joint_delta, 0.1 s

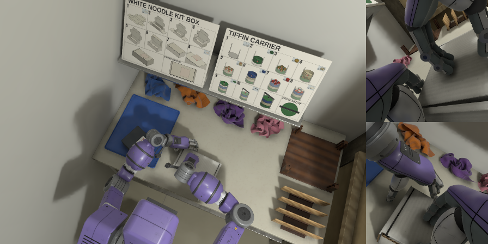R joints 95 17 -80 102 40 -90 85, 501 54 885, -12 9 -99, 99 -5 -12, 40, tips 16 23 123, 21 78 125, 4 79 126, -12 79 121. L joints 60 21 -20 81 67 -70 -48, 585 98 840, 11 -22 -97, -46 85 -25, 96, tips 15 9 124, 22 -103 125, 4 -103 126, -13 -104 122. Torso joints 416. Base. Camera 157 -100 2332, 35 17 -92, 43 -90 -1

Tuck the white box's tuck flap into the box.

R495499504497517498495504t500494501i500500501m501499500r500500500 L501500500499500500498499t500500500i501500500m500500500r500500500 B500500500
